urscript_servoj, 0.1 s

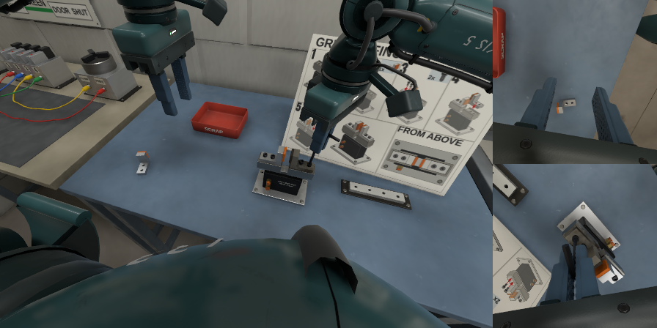R joints 97 21 -80 103 -80 101 -157, 397 -29 1021, 0 0 -100, -87 50 0, 5. L joints 117 57 -90 116 -66 104 -28, 366 231 1085, 0 0 -100, -100 0 0, 42. Torso joints 355. Base. Head 17 50. Camera 103 23 1279, 62 19 -76, 29 -96 0
servoj([1.6962, 0.3596, -1.3977, 1.7903, -1.4027, 1.7557, -2.7367]) # right
rq_move(244) # right
servoj([2.0412, 0.9944, -1.5674, 2.0284, -1.1544, 1.8104, -0.4884]) # left
rq_move(159) # left
set_torso([0.355])
set_base([0.000, 0.000, 0.0000])
set_head([0.2965, 0.8704])

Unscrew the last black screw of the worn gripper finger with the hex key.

servoj([1.7025, 0.3631, -1.3902, 1.7937, -1.3942, 1.7631, -2.7328]) # right
rq_move(255) # right
servoj([2.0420, 0.9944, -1.5670, 2.0301, -1.1537, 1.8107, -0.4869]) # left
